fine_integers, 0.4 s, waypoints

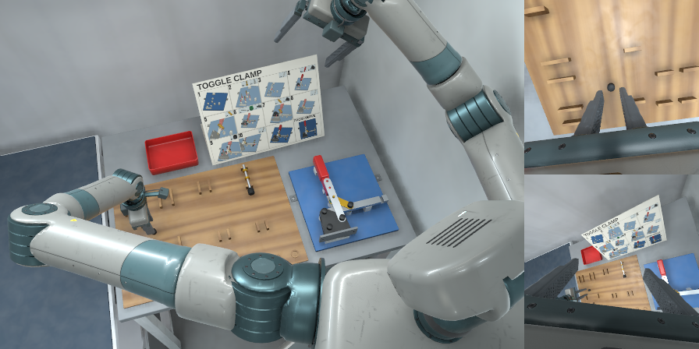R 683 221 557, 23 43 -87, -2 -89 -45, 128. L 391 642 61, 0 0 -100, -93 -38 0, 32. Camera -100 211 1292, 50 8 -86, 13 -99 -1
68264,22111,55721,-26650,1051,-3092,12800,39121,64178,6093,-26024,17544,38,3173

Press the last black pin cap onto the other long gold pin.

68285,22122,55703,-26649,1054,-3083,12800,39177,64154,1644,-26018,17551,44,3173
